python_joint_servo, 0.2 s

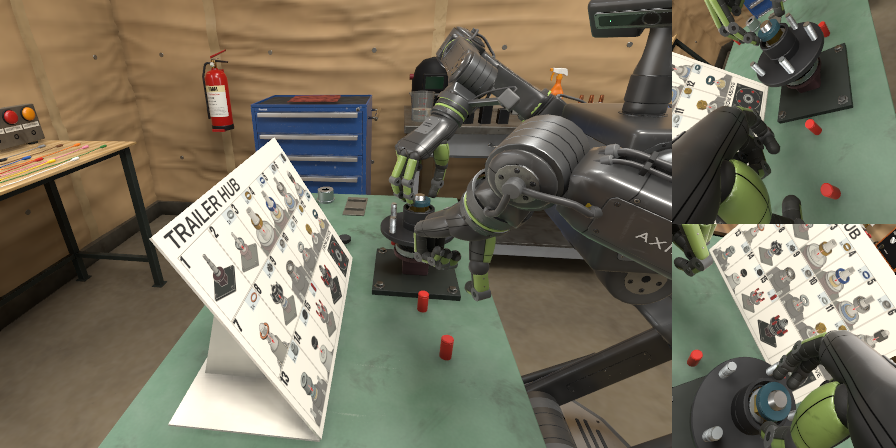R joints 124 15 -97 111 -93 62 -114, 388 84 173, 1 0 -100, 80 60 1, 41, tips 15 18 124, 25 75 125, 5 74 124, -10 42 57, -22 41 51. L joints -29 92 49 119 120 -74 -31, 347 305 133, 0 -1 -100, -46 89 -1, 28, tips 16 -17 107, 16 -76 107, 6 -44 74, -10 -40 66, -22 -39 59. Torso joints 321. Base. Camera 428 748 423, 16 -89 -43, -99 -17 -2
right.servo_j([2.170, 0.270, -1.696, 1.942, -1.615, 1.081, -1.997])
right.gripper.move(0.041)
right.move_thumb(0.015, 0.018, 0.124)
right.move_index(0.025, 0.075, 0.125)
right.move_middle(0.005, 0.074, 0.124)
right.move_ring(-0.010, 0.042, 0.057)
right.move_little(-0.022, 0.041, 0.051)
left.servo_j([-0.511, 1.599, 0.852, 2.083, 2.095, -1.288, -0.535])
left.gripper.move(0.028)
left.move_thumb(0.016, -0.017, 0.107)
left.move_index(0.016, -0.076, 0.107)
left.move_middle(0.006, -0.044, 0.074)
left.move_ring(-0.010, -0.040, 0.066)
left.move_little(-0.022, -0.039, 0.059)
torso.move(0.321)
base.move(0.000, 0.000, 0.000)

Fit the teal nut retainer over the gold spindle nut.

right.servo_j([2.177, 0.265, -1.680, 1.911, -1.562, 1.106, -2.041])
right.gripper.move(0.042)
right.move_index(0.024, 0.075, 0.125)
right.move_middle(0.006, 0.075, 0.125)
right.move_ring(-0.010, 0.042, 0.062)
right.move_little(-0.022, 0.040, 0.055)
left.move_thumb(0.016, -0.016, 0.107)
left.move_index(0.017, -0.075, 0.107)
left.move_ring(-0.010, -0.041, 0.066)
